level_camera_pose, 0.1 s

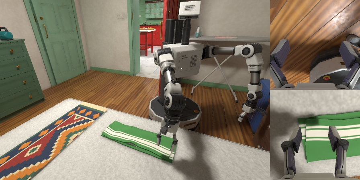R 128 528 469, -16 97 -19, -87 -5 49, 55. L 836 715 865, 0 100 0, -94 0 -33, 96. Camera 1122, -1 45 89, 100 3 0
R532632367484597481413495549055 L709679466500600500406500467096

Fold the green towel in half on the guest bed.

R532633367484597481413495549055
